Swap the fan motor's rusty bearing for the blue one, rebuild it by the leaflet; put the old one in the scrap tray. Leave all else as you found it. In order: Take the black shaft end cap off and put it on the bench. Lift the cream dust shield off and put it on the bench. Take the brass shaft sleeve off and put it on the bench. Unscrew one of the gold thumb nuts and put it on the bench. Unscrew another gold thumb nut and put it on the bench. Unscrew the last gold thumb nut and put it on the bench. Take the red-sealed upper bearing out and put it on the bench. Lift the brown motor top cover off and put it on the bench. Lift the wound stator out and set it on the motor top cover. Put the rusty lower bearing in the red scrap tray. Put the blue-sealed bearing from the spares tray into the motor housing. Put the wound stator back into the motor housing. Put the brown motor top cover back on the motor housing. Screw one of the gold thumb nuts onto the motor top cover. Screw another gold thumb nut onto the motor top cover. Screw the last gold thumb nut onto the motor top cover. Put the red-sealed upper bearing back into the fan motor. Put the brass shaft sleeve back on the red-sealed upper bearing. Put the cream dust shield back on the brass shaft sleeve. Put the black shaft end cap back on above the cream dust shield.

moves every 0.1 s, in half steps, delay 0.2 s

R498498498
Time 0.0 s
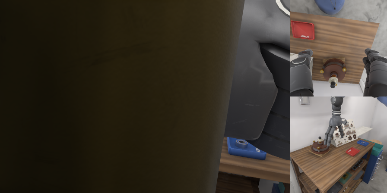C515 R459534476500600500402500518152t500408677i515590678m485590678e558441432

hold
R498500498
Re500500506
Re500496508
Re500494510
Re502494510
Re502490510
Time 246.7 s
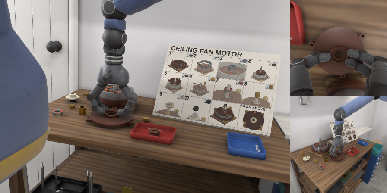C515 R476579479500600501403500524042t500466659i515532660m485530661e559443432

R495398535e488446491
R495408550e478454499
R493414562e471460506
R493422567e466462509
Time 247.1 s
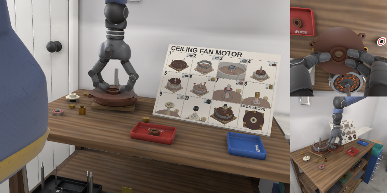C515 R476558485500600501403500523042t500466659i515532660m485530661e558430428

R493428567500502500500e463468513
R493450574e458482523
R492474584e451498534
R492488596e441508542
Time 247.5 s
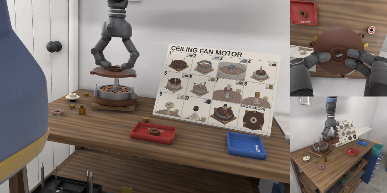C515 R475542499500600500403500524042t500466659i515532660m485530661e551421429

R493492597e438514544
R495504582e446518539
R496514560
R497516530
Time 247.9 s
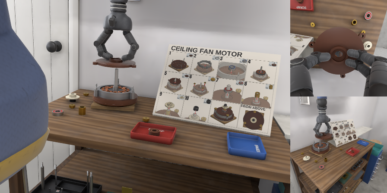C515 R473538522500600499403500524042t500466659i515532660m485530661e536422439

R500514507
R501508497
hold
hold
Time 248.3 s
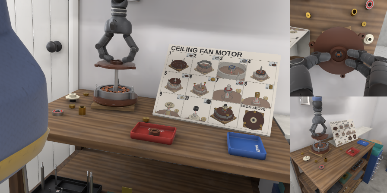C515 R473542528500600500403500524042t500466659i515532660m485530661e533424442

hold
hold
hold
hold
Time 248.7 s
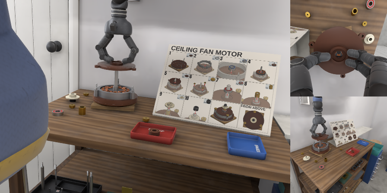C515 R473543528500600500403500524042t500466659i515532660m485530661e533424442

R497496499
R497502499500502500500
R497506499
R497506499i500492498m500487495
R497504499
R497506499
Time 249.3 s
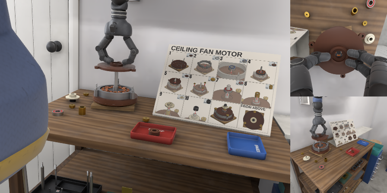C515 R473544528500600500403500525042t500466659i515532660m485530661e533426442

R497506499
R498506497
R498506497
R498508497
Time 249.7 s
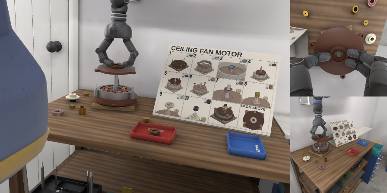C515 R473546529500600500403500525042t500466659i515532661m485530661e533427443

R498506497
R499506498
R497506499
R496506498
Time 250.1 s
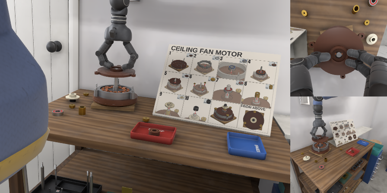C515 R473549528500600500403500525042t500466659i515532661m485530661e534429443

R497506499
R499506498
R499506498
R499504498
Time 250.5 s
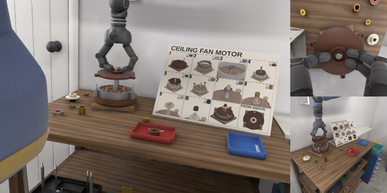C515 R473552528500600500403500525042t500466659i515532661m485530661e534431444

R496506498
R496506498e492506507
R498506497
R499504498
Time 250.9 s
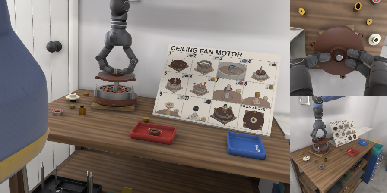C515 R474554528500600500403500525042t500466659i515532661m485530661e534432444

R499506498
R497506499
R497506499
R497506499
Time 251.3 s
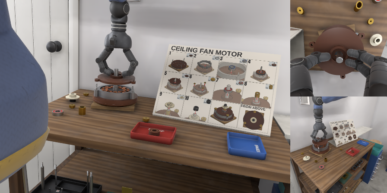C515 R474557528500600500403500525042t500466659i515532661m485530661e534433445

R497506499
R497504499
R499504498
R499506498
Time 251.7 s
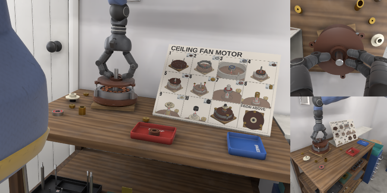C515 R474559528500600500403500525042t500466659i515532661m485530661e534434445

R499508498
R499506498
R499506498
R497506499
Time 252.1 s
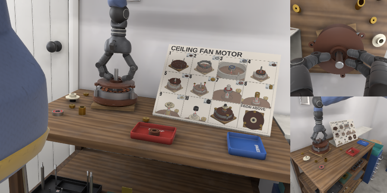C515 R474561528500600500403500525042t500466659i515532661m485530661e534435445

R497508499
R497506499
R498506497
R497494499
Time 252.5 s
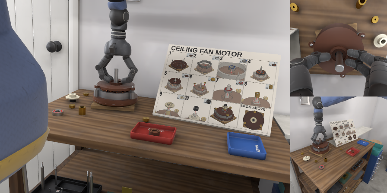C515 R474563528500600500403500525042t500466659i515532661m485530661e534437446

R498494497
hold
hold
R497494499
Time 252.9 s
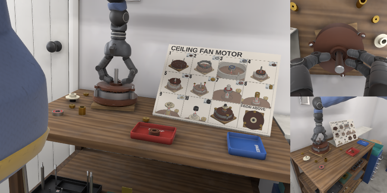C515 R474564528500600500403500525042t500466659i515532661m485530661e534438446

hold
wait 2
R497498499
hold
R497498499
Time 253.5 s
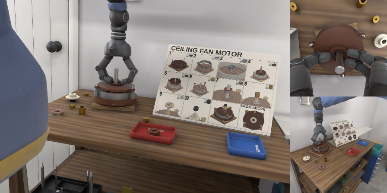C515 R474564528500600500403500525042t500466660i515532661m485530661e534438446

R496498498
hold
R498496497m500487493
R500496496
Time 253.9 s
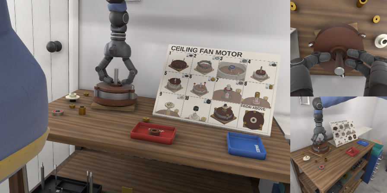C515 R473565528500600500403500525042t500466660i515532661m485530661e534438446

R501498497
hold
R500498500
hold
R498498501
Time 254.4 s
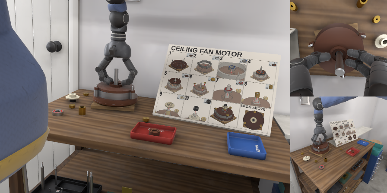C515 R474565528500600500403500525042t500466660i515532661m485530661e534438446

hold
R497498502
R496498500
R495496499
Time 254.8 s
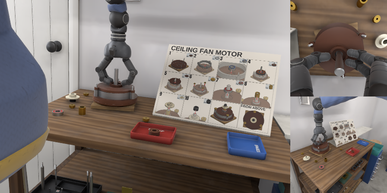C515 R474565528500600500403500525042t500466660i515532661m485530661e534439446

R495496496
R496496493
R500498493
R501498495
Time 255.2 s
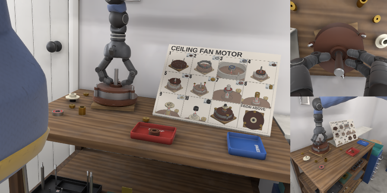C515 R473565528500600500403500525042t500466660i515532661m485530661e534439446

R503496498
R503496501500500500500
R501498502
hold
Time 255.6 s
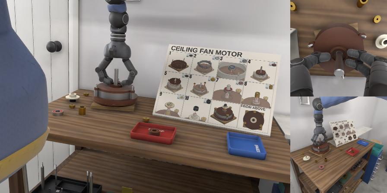C515 R474565528500600500403500525042t500467659i515532661m485530661e534439446

R497498499
hold
hold
hold
hold
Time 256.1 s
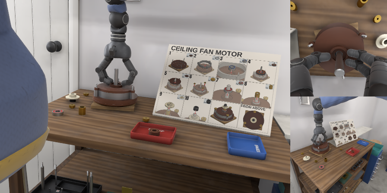C515 R474566528500600500403500525042t500467659i515532661m485530661e534439446

R496500498
R496502498
R496504498
R497496499
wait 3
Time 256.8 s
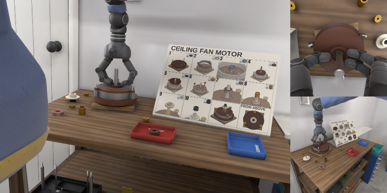C515 R474566528500600500403500525042t500467659i515532661m485530661e533439447

R498496497
hold
Rt500506498i500495499m500492497
R497498499t500501500i500499500m500499500
Rt500499500i500501500m500502500
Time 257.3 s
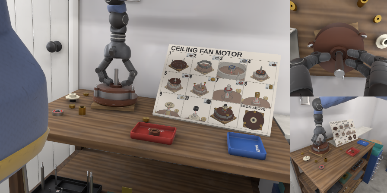C515 R474566528500600500403500525042t500466659i515532661m485530661e534439447

Rt500497500i500503500m500503500
Rt500496502i500505502m500505500
Rt500496502
R498486497t500498501i500502501m500504501
R498460497m500502501
R499432498
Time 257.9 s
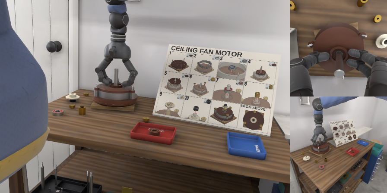C515 R474565528500600500403500525051t500462661i515536663m485535661e534439446

R497408499i500499499
R496404498t500501500e491450489
R497414499e488454491
R496440500e487466494
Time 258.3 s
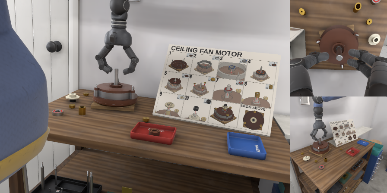C515 R474550528500600501403500525051t500462661i515536662m485536662e535432444

R497472499e491490501
hold
hold
hold
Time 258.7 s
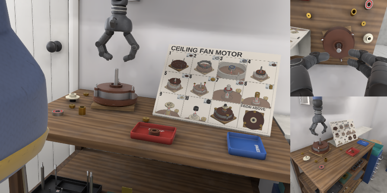C515 R473540528500600500403500525050t500463661i515535662m485536662e534424441

Rt500498502i500502502m500501502
Rt500488510i500513510m500512510
Rt500468517i500532517m500531517
Rt500456514i500540514m500540514
Rt500461506i500535507m500535507
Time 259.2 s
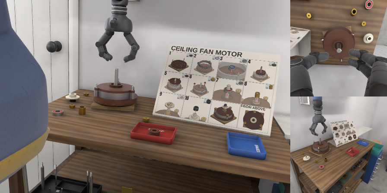C515 R474540528500600500403500525058t500459664i515539665m485539665e534424442

Rt500476499
Rt500489498i500513499m500513499
hold
Ri500504499m500504499
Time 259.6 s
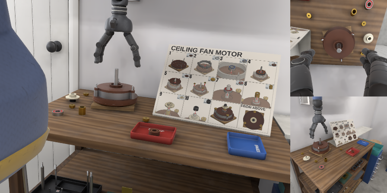C515 R474540528500600500403500525149t500412678i515584679m485584680e534424442

R490498503500482500500t500508500i500492500m500493500e480488505
R477498512500442500500t500512500i500488500m500488500e457472509
R459496522500412500500t500511499i500489499m500490499e439472518
R444494535502400499500t500509499i500490499m500491499e420478527
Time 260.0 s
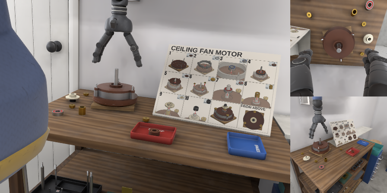C515 R472540529500600500401500514150t500413677i515585679m485585679e529420442

R433496544502398499500t500507499i500490499m500490499e406484530
R432496545500398500500t500507500i500488500m500489500e400486527
R436502541500398500500t500506500i500488500m500489500e402490523
R446518535502398499500t500507500i500487500m500488500e413500522
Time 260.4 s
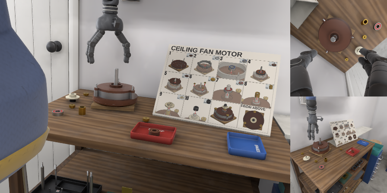C515 R462540536500600500414500450127t500424676i515572678m485573678e515416446

R453534530503398501500t500508500i500488500m500488500e422508521
R455548529503398501500t500508500i500488500m500488500e422516521
R453560530503398501500t500509500i500488500m500488500
R451566531501398502500t500509500i500488500m500488500
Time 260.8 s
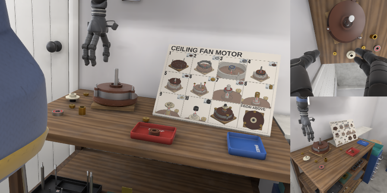C515 R450544545500600499475499403104t500432676i515557678m485559678e495414451

R455566529501400502500t500509500i500488500m500488500
R467566519503406501500t500510500i500488500m500488500
R479562512503410501500t500510500i500488500m500488500e466550518
R487554505503412501500t500512500i500488500m500488500e490554518
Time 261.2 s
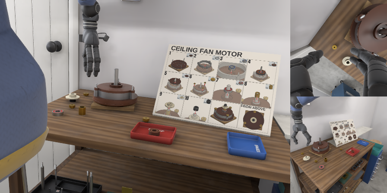C515 R439560553500600498558499418076t500444676i515542678m485543678e474422456

R492546502503412501500t500512500i500495500m500489500e499548514
R496530500501410502500t500512500i500495500m500495500e497536511
R497516499501408502500t500512500m500496500e501528509
R496506498502428499500t500508500i500499500m500499500e501522506
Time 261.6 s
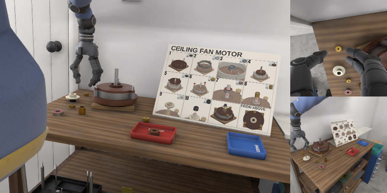C515 R436571555500600499594499466052t500456676i515530678m485531678e472429458

R498502497502468499500t500503499i500496499m500495499
Rt500503500i500499500m500499500
Rt500504499i500498499m500497499
Rt500510498i500494499m500494498
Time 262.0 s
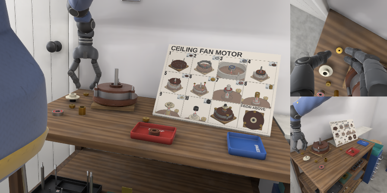C515 R436574554500600500599500516038t500467676i515528678m485527678e472432459

Rt500500501i500500501m500501500
Rt500505499i500496499m500497499
Rt500498501i500503501m500504501
Rt500499501
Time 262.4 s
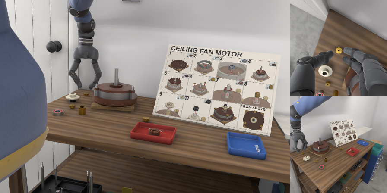C515 R436574555500600500599500515028t500473676i515524677m485524677e473432459

Rm500504501
hold
R497506499i500501500
R497524499e502540511
R497534499e510552513
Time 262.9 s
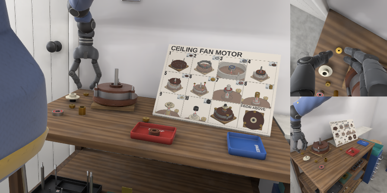C515 R436574555500600500599500515033t500471677i515526678m485527678e473432459

R497528499e504546511
R499518498e501536509
R496510498e501530506
R498506497e501528506
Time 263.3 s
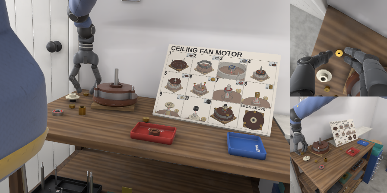C515 R436581555500600500599500515033t500471677i515527678m485527678e475440461

R498502497e498518504
hold
hold
Rt500506500i500495500m500496500
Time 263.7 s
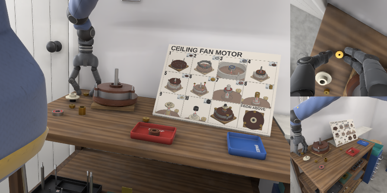C515 R436582555500600500599500515033t500471677i515527678m485527678e476441461

R499498498
Rt500506500i500495500m500496500e500520504
R499500498t500506500i500495500m500496500
Rt500506500i500495500m500496500
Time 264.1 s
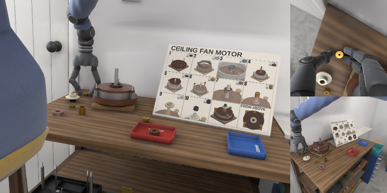C515 R436582555500600500599500515024t500477677i515523678m485524678e476442462

Rt500506500i500495500m500496500
Rt500506500i500495500m500496500
Rt500501500i500495500m500501500
Rt500503498i500498499m500498499
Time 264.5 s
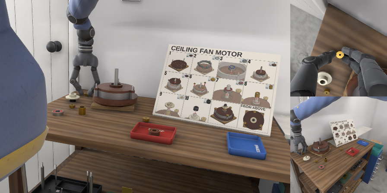C515 R435582555500600500599500515015t500482677i515518678m485520678e476442462

Rt500508497i500496498m500495498
Rt500512495i500493497m500491497
Rt500513495i500492497m500491497
Rm500491497
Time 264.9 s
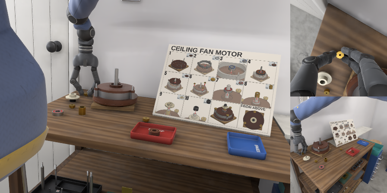C515 R436582555500600500599500515012t500484676i515516678m485520678e476442462

Rt500511496i500492497
hold
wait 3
R501478497500496500500e501506502
R503456498500494500500e513498499
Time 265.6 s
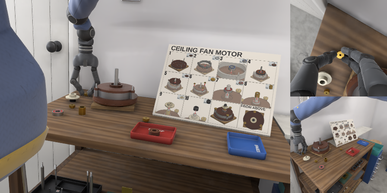C515 R436582555500600500599500515011t500484676i515516678m485520678e476442462

R520438495500492500500e539492495
R541430490500490500500e555492495
R557424489500490500500e565488492
R563424488498490501500e557476487
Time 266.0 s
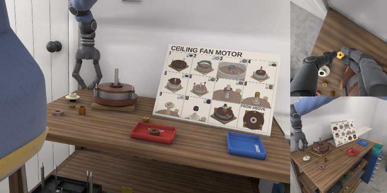C515 R439573554500600500598500520011t500484676i515516678m485520678e482440461

R569432487497490499500e550466482
R576440487499490498500e544460481
R582452486499490498500e546466480
R581466484497490499500
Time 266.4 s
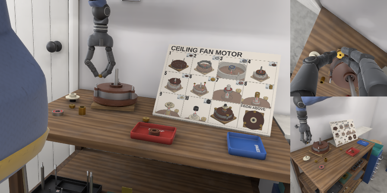C515 R456556552500600501596500529011t500484676i515516678m485520678e501429455

R569490487498490501500
R550506491500492500500
R525514495499494498500
R503512498499496498500
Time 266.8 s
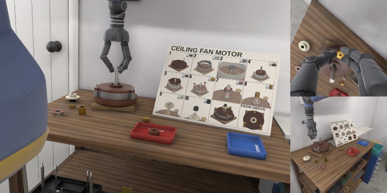C515 R471553549500600500594500535011t500484676i515516678m485520678e509425452

hold
hold
R499496498
hold
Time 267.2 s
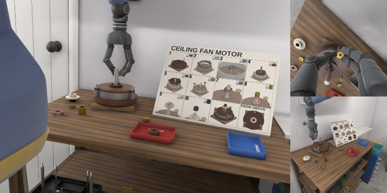C515 R473555549500600500593500537011t500484676i515516678m485520678e511426452

R499498498
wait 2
R496498498
R495500499
R495504499
